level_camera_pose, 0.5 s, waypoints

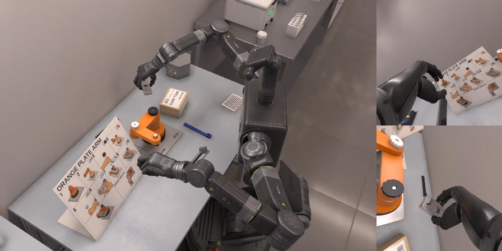R -128 1187 1373, -7 98 20, -94 0 -34, 32, tips 16 22 124, 24 69 125, 6 69 125, -11 43 56, -22 42 51. L -69 1051 777, -49 85 21, 78 53 -33, 30, tips 15 -24 124, 24 -69 126, 6 -69 125, -10 -40 66, -22 -40 59. Base. Camera 1423, 5 73 69, 100 -7 0
R468797593493598520406500466032t500500500i500500500m500500500r500500500l500500500 L483763444451585521578553467030t500500500i500500500m500500500r500500500l500500500 B500500500

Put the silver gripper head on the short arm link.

R472794576483598512444500417017t504533489i498482495m499485495l501499501 Lt500500501i501500500
